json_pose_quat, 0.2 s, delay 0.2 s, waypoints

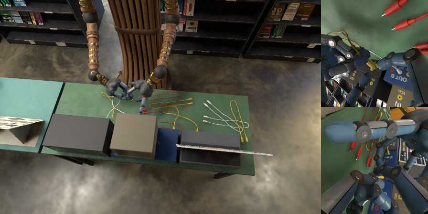R 514 38 880, 31 88 -35, 83 -8 55, 0, tips 0 15 156, 10 0 179, 0 -24 111, -11 0 179. L 542 64 891, 40 -63 -66, -15 67 -73, 25, tips 0 23 162, 146 0 158, 0 -22 163, -145 0 158. Base. Camera 1104 346 2061, -41 -7 -91, -11 99 -3
{"right": {"position": [0.514, 0.038, 0.880], "rotation": [0.171, -0.493, -0.658, -0.543], "gripper": 0.000, "thumb": [0.000, 0.015, 0.156], "index": [0.010, 0.000, 0.179], "middle": [0.000, -0.024, 0.111], "ring": [-0.011, 0.000, 0.179]}, "left": {"position": [0.542, 0.064, 0.891], "rotation": [0.157, -0.152, 0.899, -0.379], "gripper": 0.025, "thumb": [0.000, 0.023, 0.162], "index": [0.146, 0.000, 0.158], "middle": [0.000, -0.022, 0.163], "ring": [-0.145, 0.000, 0.158]}, "base": [0.000, 0.000, 0.000]}

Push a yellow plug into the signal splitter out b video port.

{"right": {"thumb": [0.000, 0.019, 0.153], "index": [-0.006, 0.000, 0.169], "middle": [0.000, -0.026, 0.113], "ring": [0.005, 0.001, 0.169]}, "left": {"position": [0.532, 0.091, 0.913], "index": [0.145, 0.000, 0.158], "middle": [0.000, -0.022, 0.162], "ring": [-0.146, 0.000, 0.158]}}
